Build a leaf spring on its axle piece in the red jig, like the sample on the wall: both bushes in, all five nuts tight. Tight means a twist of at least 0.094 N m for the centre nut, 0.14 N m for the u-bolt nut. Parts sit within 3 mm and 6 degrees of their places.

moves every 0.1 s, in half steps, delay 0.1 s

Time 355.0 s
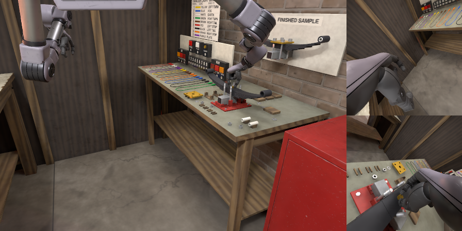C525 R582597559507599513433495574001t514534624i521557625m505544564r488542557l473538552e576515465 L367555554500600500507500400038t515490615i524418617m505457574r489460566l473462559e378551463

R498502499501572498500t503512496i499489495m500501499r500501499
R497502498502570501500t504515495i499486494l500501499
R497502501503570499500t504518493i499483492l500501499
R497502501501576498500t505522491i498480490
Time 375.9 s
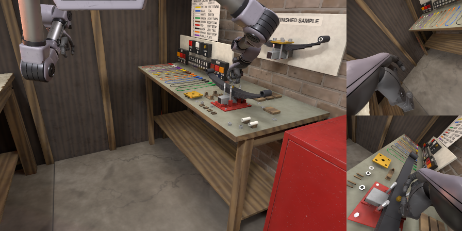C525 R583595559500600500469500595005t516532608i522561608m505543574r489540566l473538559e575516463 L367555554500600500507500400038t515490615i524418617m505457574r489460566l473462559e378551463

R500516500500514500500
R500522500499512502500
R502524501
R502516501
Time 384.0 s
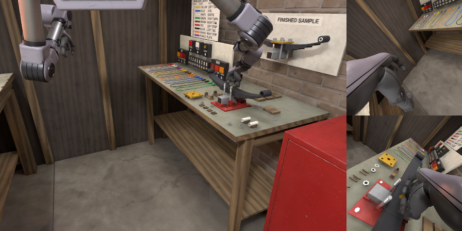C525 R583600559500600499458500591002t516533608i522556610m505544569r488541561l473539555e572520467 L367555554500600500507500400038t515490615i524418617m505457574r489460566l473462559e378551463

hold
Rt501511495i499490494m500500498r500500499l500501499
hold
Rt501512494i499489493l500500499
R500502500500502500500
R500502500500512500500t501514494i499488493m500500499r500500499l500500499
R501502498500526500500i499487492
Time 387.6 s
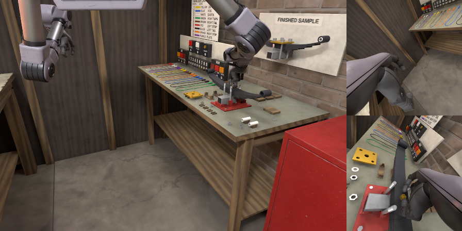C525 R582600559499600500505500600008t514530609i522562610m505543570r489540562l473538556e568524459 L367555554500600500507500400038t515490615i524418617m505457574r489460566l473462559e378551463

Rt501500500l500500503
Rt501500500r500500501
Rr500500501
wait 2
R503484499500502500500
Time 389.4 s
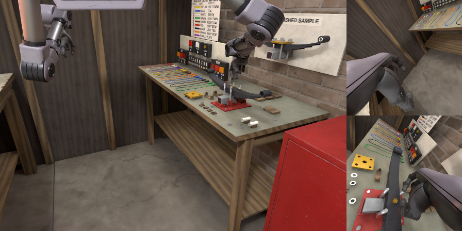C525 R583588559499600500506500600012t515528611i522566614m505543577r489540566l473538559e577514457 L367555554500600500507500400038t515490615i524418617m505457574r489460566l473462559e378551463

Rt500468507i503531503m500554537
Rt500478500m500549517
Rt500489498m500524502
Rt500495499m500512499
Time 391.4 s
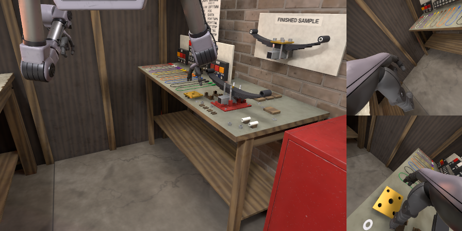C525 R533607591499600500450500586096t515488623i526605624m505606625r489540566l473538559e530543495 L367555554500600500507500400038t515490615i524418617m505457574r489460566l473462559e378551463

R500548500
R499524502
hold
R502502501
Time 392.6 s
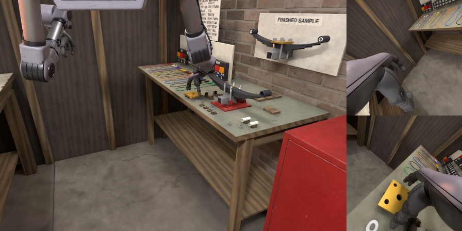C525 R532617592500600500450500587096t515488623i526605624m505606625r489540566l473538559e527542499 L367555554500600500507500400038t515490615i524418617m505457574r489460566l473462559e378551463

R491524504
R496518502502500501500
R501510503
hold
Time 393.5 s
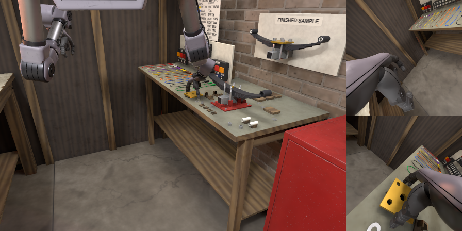C525 R531621592499600501450499586095t515490624i525598625m505602625r489540566l473538559e526541501 L367555554500600500507500400038t515490615i524418617m505457574r489460566l473462559e378551463

Rt500507500i499494500m500495500
Rt500506500m500495500
Rt499500500i500499500m500495500
Rt500499500m500495500
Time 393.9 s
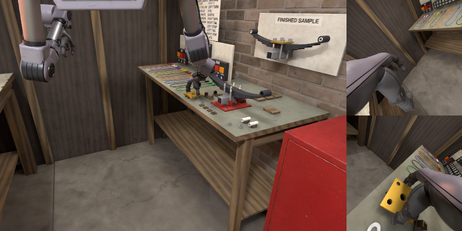C525 R531621592499600501450499586085t515495624i525594625m505597625r489540566l473538559e526541501 L367555554500600500507500400038t515490615i524418617m505457574r489460566l473462559e378551463

Rm500495500
Rm500499500
Rt500516502i499492501m500494500r500500499l500500499
Rt501531501i499485500m500487499r500500497l500500497
Rt502541499i498480500m500481498
Ri498480500r500500497
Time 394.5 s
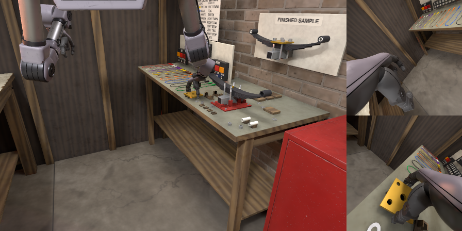C525 R531621592499600501450499586081t515497624i525592625m505593625r489540564l473538557e526541501 L367555554500600500507500400038t515490615i524418617m505457574r489460566l473462559e378551463

Rt502540498i498479500m500481498r500500497l500500498
Rl500500498
Rr500500497l500500498
Rr500501497l500501498
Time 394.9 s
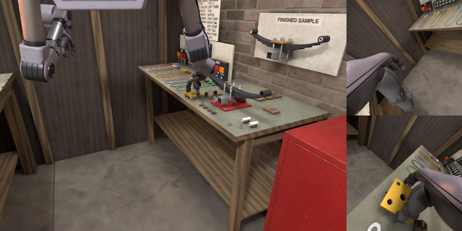C525 R531621592499600501450499586080t514498624i525592625m505593625r489540560l473538555e526541501 L367555554500600500507500400038t515490615i524418617m505457574r489460566l473462559e378551463

hold
Rr500501498l500501498
hold
R500492500r500501498l500501498
R499486502
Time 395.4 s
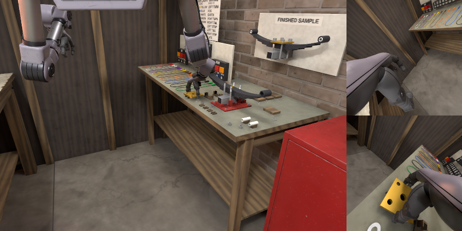C525 R531621592499600501450499586080t514498624i525592625m505593625r488541557l472539552e526541501 L367555554500600500507500400038t515490615i524418617m505457574r489460566l473462559e378551463

R499486502
hold
R501494503
R501494503t504539498r500501500
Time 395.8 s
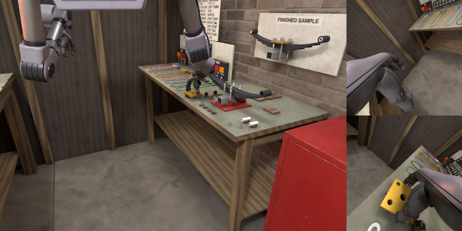C525 R531620592499600501450499586080t514498624i525592625m505593625r488542556l472540551e526542500 L367555554500600500507500400038t515490615i524418617m505457574r489460566l473462559e378551463

hold
R500494500
R501472503
R500440504
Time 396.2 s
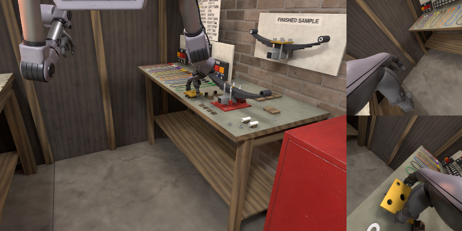C525 R531617592499600501450499586080t514497624i525592625m505593625r488543556l472540551e527542499 L367555554500600500507500400038t515490615i524418617m505457574r489460566l473462559e378551463

R502402504
R507380500500504500500
R526376488500522500500
R546398472499542502500
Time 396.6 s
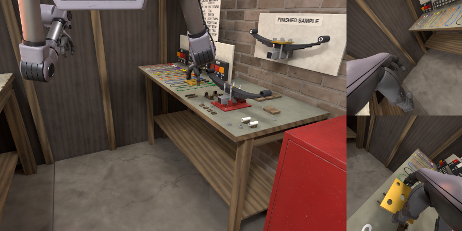C525 R533595592500600502455498589080t514498625i525592625m505593625r488543556l472540551e533543491 L367555554500600500507500400038t515490615i524418617m505457574r489460566l473462559e378551463

R565442456499560502500
R581474450500572500500
R585494445500578500500
R583496443500580500500
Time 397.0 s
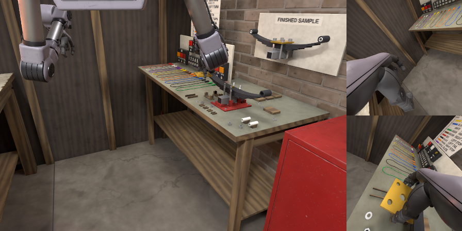C525 R546587583500600501495499600080t514498625i525592625m505593625r488543556l472540551e540543480 L367555554500600500507500400038t515490615i524418617m505457574r489460566l473462559e378551463

R583496443501578498500
R586498443501580498500
R587502444501580498500
R585504447501578498500
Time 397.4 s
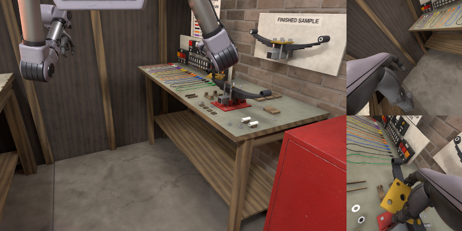C525 R563587571501600502549498587080t514498625i525592625m505593625r488543556l472540551e546542468 L367555554500600500507500400038t515490615i524418617m505457574r489460566l473462559e378551463

R587504444499578497500
R580502449498574499500
R559508462498556499500
R538516477498534499500t504539498
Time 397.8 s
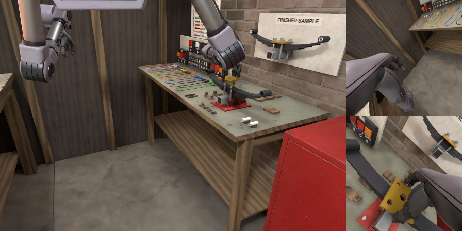C525 R581588560502600502588498547080t514498625i525592625m505593625r488543556l472540551e552539465 L367555554500600500507500400038t515490615i524418617m505457574r489460566l473462559e378551463

R516514489498516499500
R507504497
hold
hold
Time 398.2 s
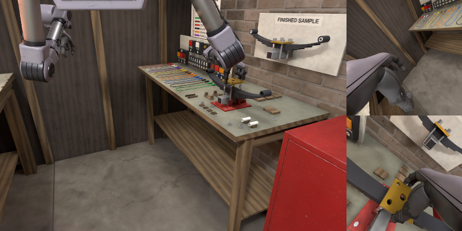C525 R583590558502600501591497541080t515497625i525592625m505592625r488543556l472540551e551539465 L367555554500600500507500400038t515490615i524418617m505457574r489460566l473462559e378551463

hold
hold
R501498503
hold
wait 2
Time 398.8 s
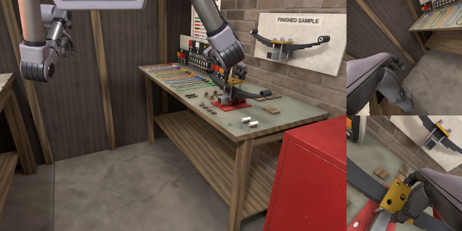C525 R583590559502600501591497541080t515497625i525592625m505592625r488543556l472540551e551539466 L367555554500600500507500400038t515490615i524418617m505457574r489460566l473462559e378551463

hold
R500502500502500501500
R500506500502502504500
R500510500
R499510502
R499510502
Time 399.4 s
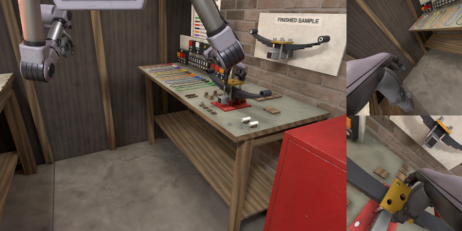C525 R583592559501600502592499540080t515497625i525592625m505592625r488543556l472540551e550540466 L367555554500600500507500400038t515490615i524418617m505457574r489460566l473462559e378551463

R500508500
R502508501
R500506500
R500506500
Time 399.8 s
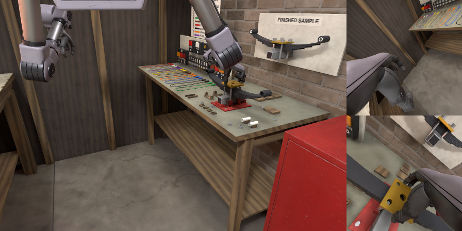C525 R583595559501600502592499540080t515497625i525592625m505592625r488543556l472540551e549540466 L367555554500600500507500400038t515490615i524418617m505457574r489460566l473462559e378551463

R500508500
R500510500
R500510500
R502506501
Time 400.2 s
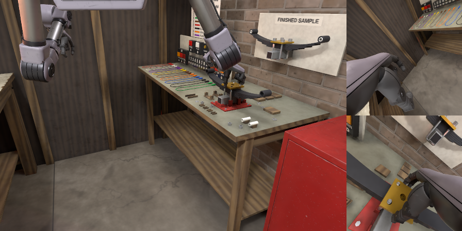C525 R582597558501600502592499540077t515499625i525591626m505591625r488543556l472540551e548541466 L367555554500600500507500400038t515490615i524418617m505457574r489460566l473462559e378551463

R501506503t502537497i499480499m500482498
hold
hold
hold
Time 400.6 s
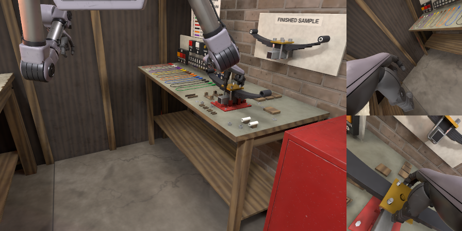C525 R582599559501600502592499540079t515498625i525591626m505592626r488543556l472540551e547541466 L367555554500600500507500400038t515490615i524418617m505457574r489460566l473462559e378551463

hold
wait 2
R503496499
hold
R502496501
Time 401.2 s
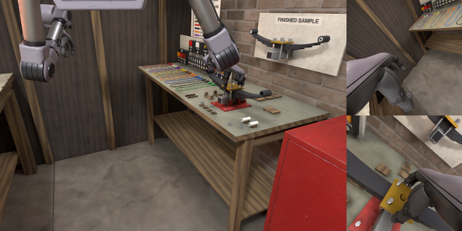C525 R583598558501600502592499540080t515497624i525592625m505592626r488543556l472540551e547541466 L367555554500600500507500400038t515490615i524418617m505457574r489460566l473462559e378551463

hold
hold
R500500500t500522501i499489500m500490499
Rt500502500i500499500m500499500
Rt500499500i500501500m500501500
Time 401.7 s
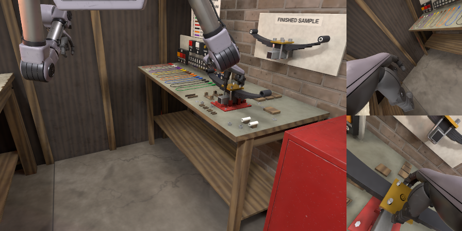C525 R582599559501600502592499540081t515496624i525592625m505593625r488543556l472540551e547541466 L367555554500600500507500400038t515490615i524418617m505457574r489460566l473462559e378551463

hold
Rt500500501i500501500m500501500
Ri500501500
Rt501497500i500504500m500505500
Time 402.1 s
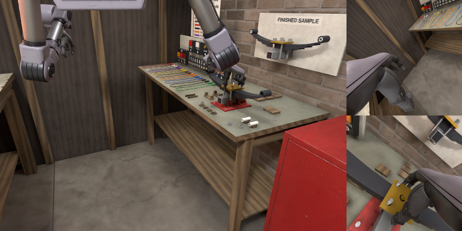C525 R583598559501600502592498540085t514494624i525594625m505594626r488543556l472540551e547541466 L367555554500600500507500400038t515490615i524418617m505457574r489460566l473462559e378551463

Rt501494499i501506501m500509500r500498504l500499504
Rt501493498i501509500m500509500r500499505l501498505
Rt500496499r500499505l501498506
Rt499500500r500499505l500499504
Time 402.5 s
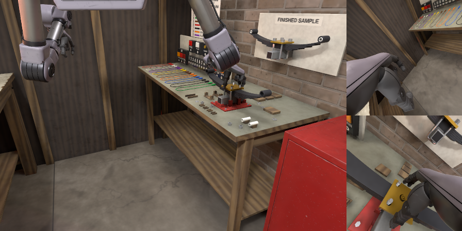C525 R583598559501600502592499540096t515487623i526603625m505603626r488542561l473538556e547541466 L367555554500600500507500400038t515490615i524418617m505457574r489460566l473462559e378551463

Rt500502501r500499505l500500503
Rr500499504
hold
Rl500500501
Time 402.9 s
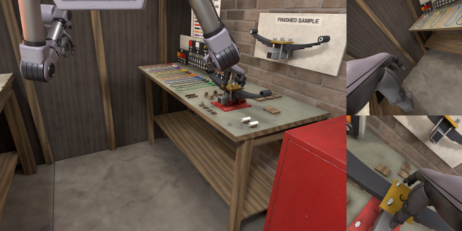C525 R583598559501600502592499540096t515489624i526603625m505604626r489540566l473538559e547541466 L367555554500600500507500400038t515490615i524418617m505457574r489460566l473462559e378551463

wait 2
R502484501
R503470499
R501468498
R498476499
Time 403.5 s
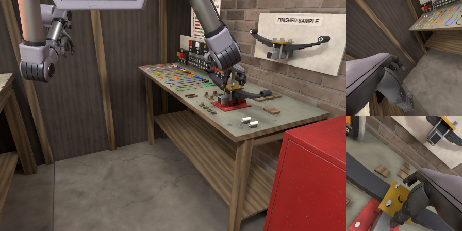C525 R583594559501600502592498540096t515489624i526603625m505604626r489540566l473538560e550540466 L367555554500600500507500400038t515490615i524418617m505457574r489460566l473462559e378551463

R497484501
hold
hold
hold
